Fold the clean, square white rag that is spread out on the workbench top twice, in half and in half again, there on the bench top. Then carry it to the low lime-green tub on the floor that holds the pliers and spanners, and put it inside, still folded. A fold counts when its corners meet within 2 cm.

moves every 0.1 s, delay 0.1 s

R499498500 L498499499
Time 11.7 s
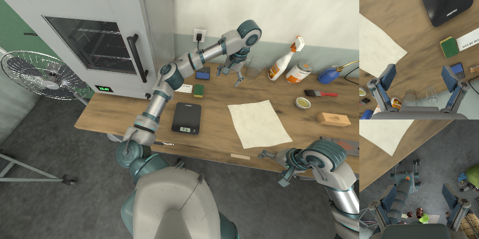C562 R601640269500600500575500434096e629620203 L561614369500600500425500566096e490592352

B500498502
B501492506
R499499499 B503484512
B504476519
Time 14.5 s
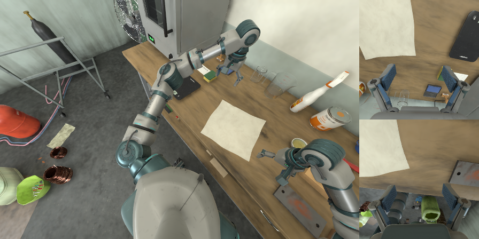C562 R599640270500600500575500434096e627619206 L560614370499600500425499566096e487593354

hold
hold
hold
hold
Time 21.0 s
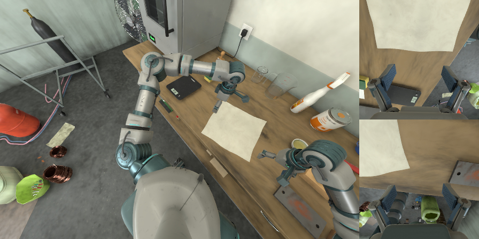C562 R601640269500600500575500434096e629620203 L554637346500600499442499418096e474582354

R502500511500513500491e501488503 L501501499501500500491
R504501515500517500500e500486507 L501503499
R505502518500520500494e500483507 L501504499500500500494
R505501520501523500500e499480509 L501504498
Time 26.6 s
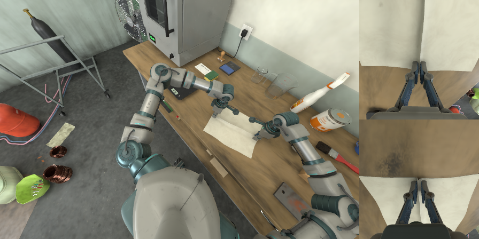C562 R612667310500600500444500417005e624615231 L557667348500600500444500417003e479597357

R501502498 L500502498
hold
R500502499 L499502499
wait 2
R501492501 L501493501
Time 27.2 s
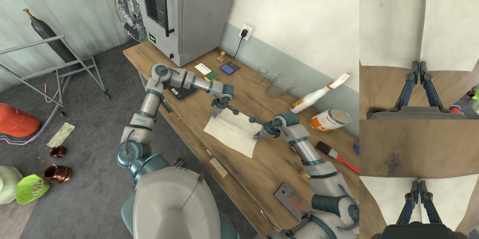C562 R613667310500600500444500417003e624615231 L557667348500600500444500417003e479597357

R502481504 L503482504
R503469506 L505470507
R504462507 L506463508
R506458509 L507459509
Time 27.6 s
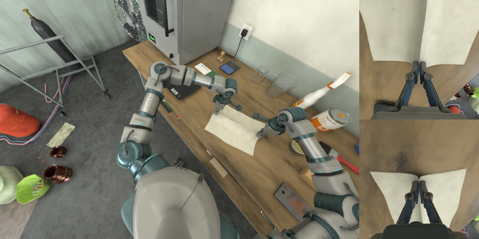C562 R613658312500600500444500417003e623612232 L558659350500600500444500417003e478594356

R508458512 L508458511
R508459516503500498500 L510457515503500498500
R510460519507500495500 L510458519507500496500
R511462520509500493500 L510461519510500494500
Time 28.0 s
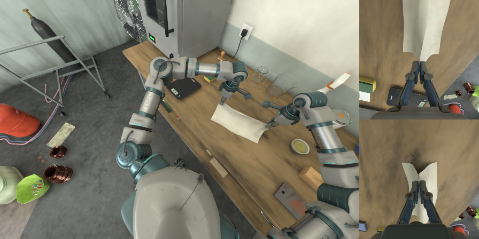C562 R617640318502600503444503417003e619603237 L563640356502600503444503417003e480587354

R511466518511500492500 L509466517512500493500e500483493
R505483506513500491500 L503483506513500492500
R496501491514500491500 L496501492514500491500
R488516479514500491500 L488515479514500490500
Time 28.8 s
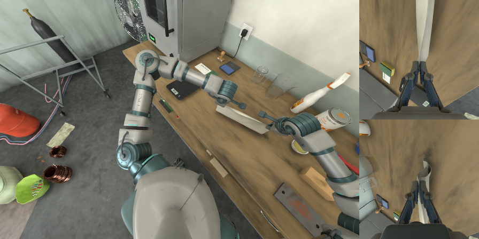C562 R614640312526589538450546427003e627604219 L558640349526589538450546427003e469580354

R481531474504500498500 L481531474504500498500e504507502
R482532475 L481533476
R483532475500500500500 L482532476
R483527475e502511485 L484528476
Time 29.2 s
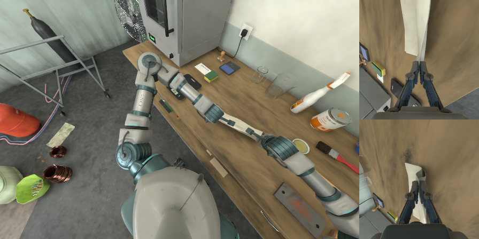C562 R606655301529585544452552430003e629611209 L550655338529585544452552430003e470583355

R483522475 L486522476
R486515479 L488514479
R490510484 L490509483
R495504492 L494504491
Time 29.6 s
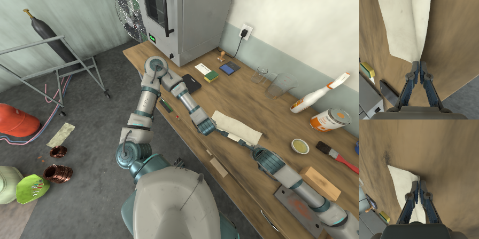C562 R600664292529585544452552430003e630616204 L545664329529585544452552430003e475588356

L497501497
R499499500
hold
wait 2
R500497500500500500515 L500498501500500500515
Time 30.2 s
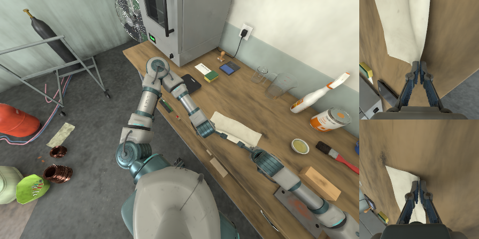C562 R599665291529585543451552430003e630617202 L544665327529586543451552430003e476589356

R500496501500500500523 L500497502500500500523
R499495499 L499495500
R497494496 L497494497
R493491491 L493492491
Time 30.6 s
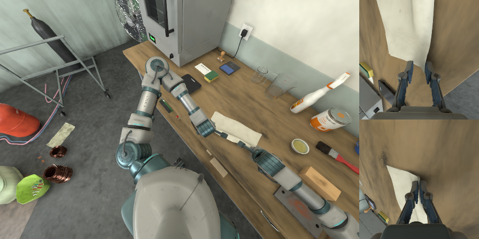C562 R599664290529586543451552430003e630616202 L544664328529586543451552430026e475588356

R490488485 L489489485
R488484482 L487486482e502488495
R488482482 L490484483500499500503
R492487490499498499500 L501485494497492500500
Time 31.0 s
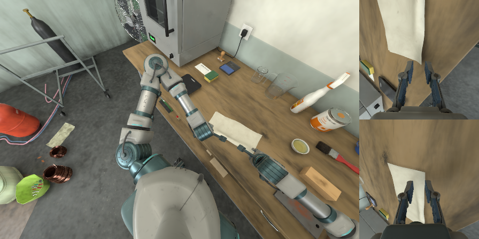C562 R595658284529585544452552430026e630614199 L540658321529585543452552430026e475584355

R496494499498496499500 L513487506494485500506
R497496505497494499500 L521487514492480499500
R496493507496491498507 L523486516491478499503
R491489510494484497500e499488512 L522488514492480499500
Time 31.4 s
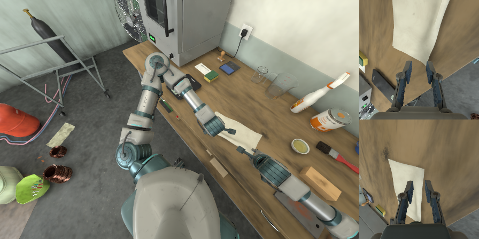C562 R593655284527586543458551425026e630612199 L546653325519589541471545415034e478582353

R486487515492477496509 L520491510493482499503
R485486517491474495500 L520492509494483499500
R485487517490474495503 L521493509494483499500
R485488516490475495500 L519494509493483499500
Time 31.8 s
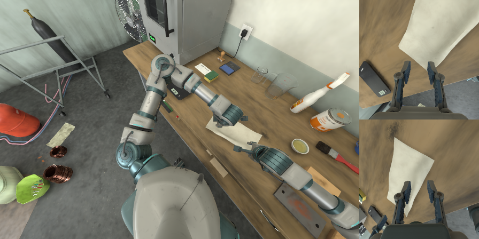C562 R588651291518590540490542410039e629607207 L556650330509593535497535406038e484583352

R485490516491475495500 L518494507493482499503
R485493514491474495500 L518494506493482499500
R486495512491474495504 L518495505493482499500e515503494
R486496512490475495500 L517496504493482499500
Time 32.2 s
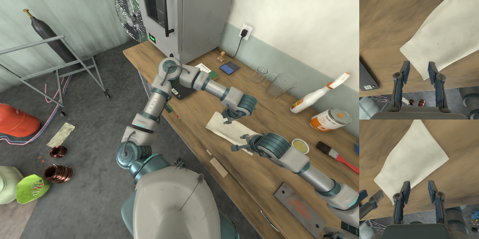C562 R582647297511594531529527408042e627603218 L565648333501597525523524406041e490585350

R485497513490475495500 L518495504493482499503
R485498514491476496500 L521496505493480499500
R486499513492478496500e490495525 L523499505492479499500
R487498511494481496503e490495520 L525500504492478498500
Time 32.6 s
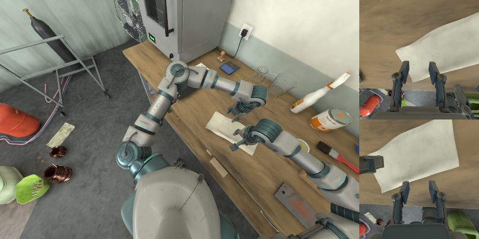C562 R576647303508598521563511423044e623600229 L574646335496599513551513415044e497586346

R489498509495484497500e491497518 L525501504492477498503
R490499506495487498500 L522500503492479499500
R492498506496490498500 L518497502494483499500
R493499504497492498500 L514498501495487499500
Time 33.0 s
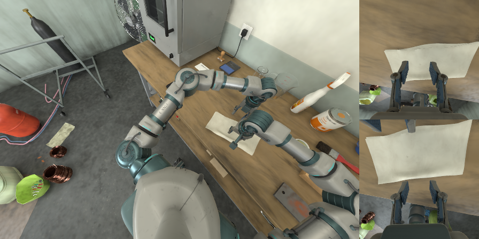C562 R572646307508599514579502439047e619598237 L584647336495600498576503435047e506591342

R495499503498494499500 L510498501496490499500
R498499502499497499500 L505498500498494499500
hold
hold
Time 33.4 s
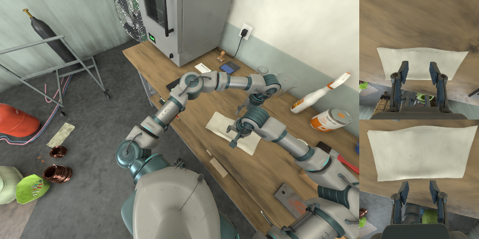C562 R571647308509599512583499445047e617598241 L588647337496600493584500445047e510593339

R498498499
R499500499 L499500499
R501508498 L499508496
R502518496501499500500 L499517492
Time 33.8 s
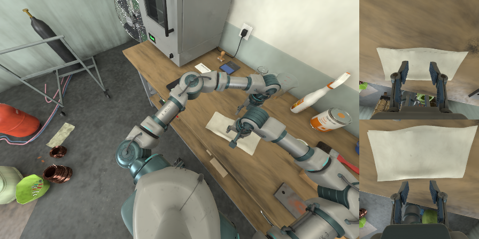C562 R571647308509599512583499445047e617598241 L589647337496600493584499445047e511593339

R503525496 L500522490501500500500
R504527497 L499524490
R503525498 L498524492
R501521499 L498522494500501499500
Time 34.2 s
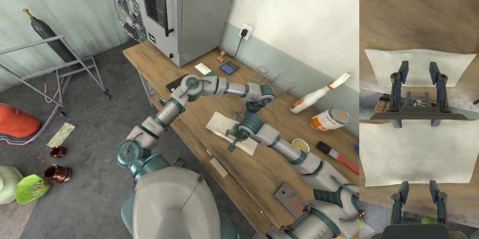C562 R573659307509599513584500446047e619604239 L588658333496600494583500445047e511597340

R500516498 L498516497
R500511498 L498512498
R500505498 L498506499
R499501499 L499501499
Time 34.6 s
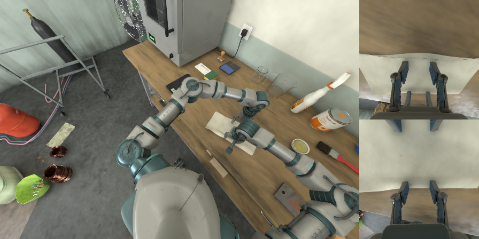C562 R573666307509599513584500446047e619608239 L588665331496600494583500444047e511601341

hold
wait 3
R499500500 L498500499
R499502500 L498502499
R499503500 L499503500
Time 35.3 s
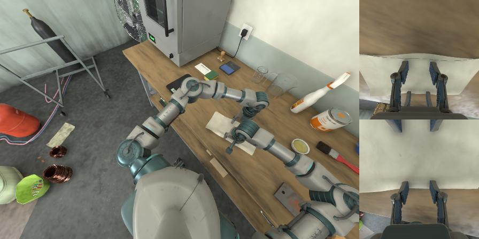C562 R573666307509599513584500446047e619609239 L588666331496600494583500444047e511602341

R499502500500500501490 L499502500500500500491
R499502499 L498501499
R499503499500500500490 L498501498500500500490
R498503499500500500490 L498503498500500500490
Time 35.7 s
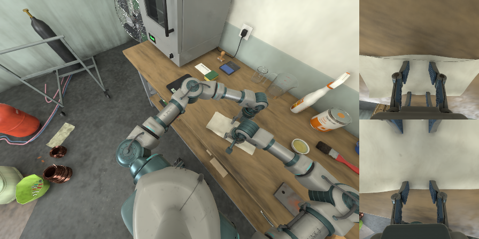C562 R574667307508599513584500446041e620609239 L588667332496600494583500444039e511602341

R498503499500500501490 L498503499500500500490
R498503499500500501490 L498503500500500500490
R499503500500500501490 L499503501499500501490
R499503501500500501490 L500503501499500501490
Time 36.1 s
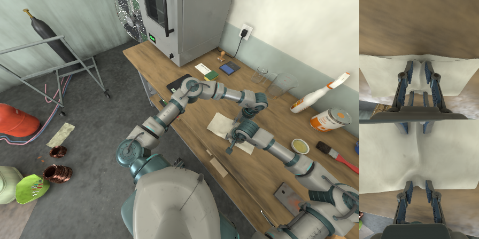C562 R574667307509599513584500446029e620609239 L588667331497600494583499444023e511602342

R500503501500500500490 L500503501500500500490
R499503500500500500490 L499503500500500500493
R498503499500500501493 L498502500500500500495
R498502498500500501495 L497502499
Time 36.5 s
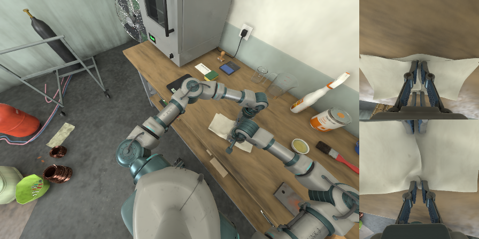C562 R574667307509599513584500445010e620609239 L589667332497600494583499444006e512603342

hold
R499503499 L498503500
hold
hold
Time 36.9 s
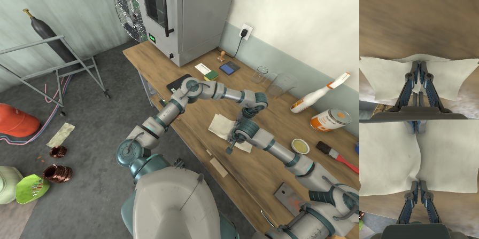C562 R573667307508599514584501445005e620610239 L589667331497600494583499445003e511602342

R501494497499500500490 L501494500
R504484495 L503484499
R507473494 L506473495
R507466493 L506467492
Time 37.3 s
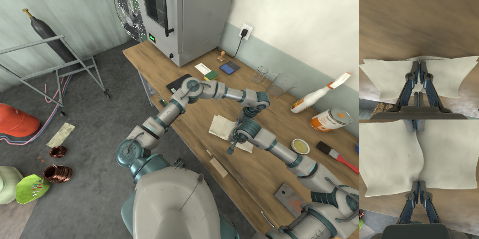C562 R574664305508599513584500445002e620608237 L589664331497600494583499444003e512601340

R509461492 L508462490
R513458492500500499500 L511460490
R516460490498500497500 L514460489498500498500
R518464488496500495500 L517463486497500495500
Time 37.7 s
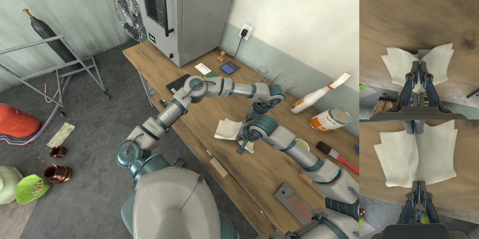C562 R579648303509599513584500446002e622600232 L594648327497600494583499444003e516594335

R519466487495500492500 L520464485495500492500
R519468486494500490500e494470494 L522465485494500491500
R517471487494500491500e492466493 L519470487495500491500
R514475489495500493500e493472492 L515477490496500492500
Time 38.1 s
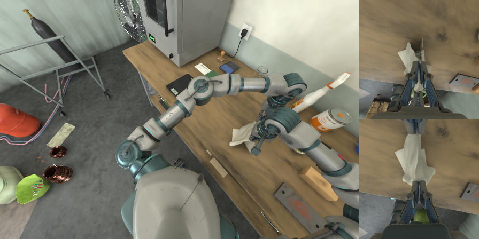C562 R588633297519598507583488446002e621589228 L603633321506599487582487445003e520589329

R507485494497501496500e495485497 L507487495497500495500
hold
R499499501499500499500
hold
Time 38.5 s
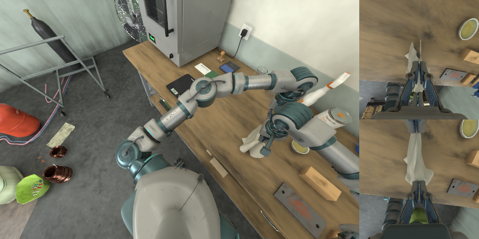C562 R592626294525597502582480446002e619581225 L607627319514598482581479446003e521588327

hold
hold
R498499500
L497499500
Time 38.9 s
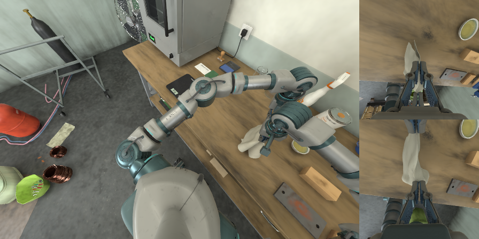C562 R592626294525597502582479447002e619581225 L607627319514597482581479446003e521588327

hold
hold
hold
hold
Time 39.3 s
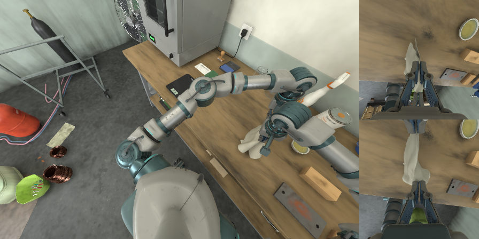C562 R592626294525597502582479447002e619581225 L607627319514597482581479446003e521588327

R498499500
hold
hold
hold
